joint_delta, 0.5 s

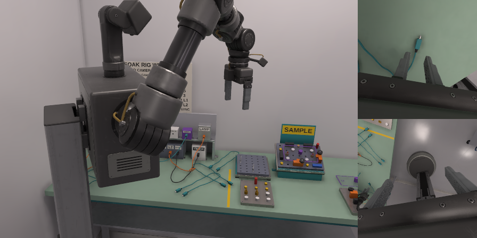R joints 153 -4 -135 101 -28 53 -161, 456 -28 558, 0 0 -100, 0 -100 0, 110. L joints 68 34 134 108 73 -32 -52, 180 571 78, 14 1 -99, 9 -100 0, 30. Torso joints 921. Base. Camera -119 -993 883, 33 88 -33, 94 -35 0

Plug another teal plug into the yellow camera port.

R500501500501500500500500 L442496566413468455536493 B500500500
